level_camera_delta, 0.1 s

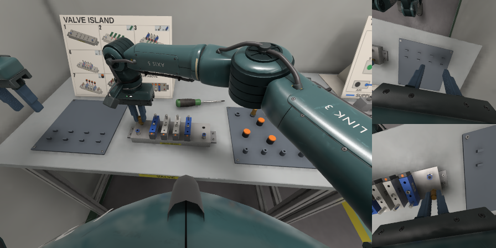R -152 376 366, 0 100 0, -100 0 7, 14. L -409 273 307, 0 100 1, -100 0 7, 45. Base. Head 0 48. Camera 427, 0 74 67, 100 0 0

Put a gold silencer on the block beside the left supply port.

R500504500500500500495 B500500500
